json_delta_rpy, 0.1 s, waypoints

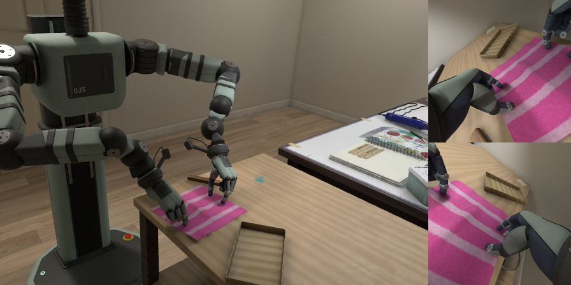R 533 40 12, -2 30 -95, 100 5 0, 23, tips 13 15 104, 13 65 105, 5 37 63, -8 34 56. L 515 188 13, 2 -29 -96, -100 -7 0, 24, tips 12 -13 105, 12 -64 106, 5 -36 63, -8 -34 56. Camera 1144 -388 544, -69 61 -39, 64 76 5

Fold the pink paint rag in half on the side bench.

{"right": {"position": {"x": -0.7, "y": -0.3, "z": -4.9}, "rotation": {"roll": -0.3, "pitch": 0.5, "yaw": 0.1}, "grip": 0.19, "thumb": {"thumb_x": -0.5, "thumb_y": 4.4, "thumb_z": 0.0}, "index": {"index_x": 0.1, "index_y": -5.6, "index_z": 0.0}, "middle": {"middle_x": 0.8, "middle_y": 0.0, "middle_z": -0.5}, "ring": {"ring_x": 0.0, "ring_y": 0.0, "ring_z": 0.3}}, "left": {"position": {"x": 0.0, "y": 0.1, "z": -4.9}, "rotation": {"roll": 0.2, "pitch": 0.1, "yaw": -0.4}, "grip": 0.04, "thumb": {"thumb_x": 0.2, "thumb_y": -6.7, "thumb_z": -0.1}, "index": {"index_x": 0.1, "index_y": 9.5, "index_z": 0.0}, "middle": {"middle_x": 0.0, "middle_y": 0.0, "middle_z": 0.1}, "ring": {"ring_x": 0.0, "ring_y": 0.0, "ring_z": 0.1}}}
